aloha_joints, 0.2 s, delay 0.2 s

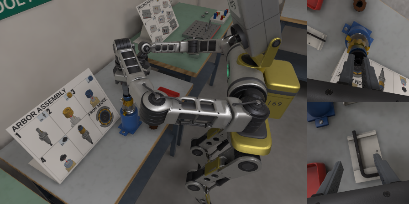R joints 57 36 -53 79 -99 77 -43, 544 -146 884, 13 48 -87, 96 -26 0, 60. L joints 98 20 -85 75 -85 99 -123, 509 77 1038, 1 0 -100, -1 100 0, 15. Torso joints 404. Base. Camera 241 727 1642, 16 -70 -70, -97 -23 1
[1.706, 0.342, -1.478, 1.314, -1.485, 1.731, -2.145, 0.14, 0.991, 0.630, -0.933, 1.385, -1.726, 1.337, -0.755, 0.54, 0.404, 0.000, 0.000, 0.000]

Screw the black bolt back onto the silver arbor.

[1.695, 0.344, -1.460, 1.320, -1.496, 1.740, -2.694, 0.27, 0.990, 0.631, -0.932, 1.386, -1.726, 1.338, -0.754, 0.54, 0.404, 0.000, 0.000, 0.000]
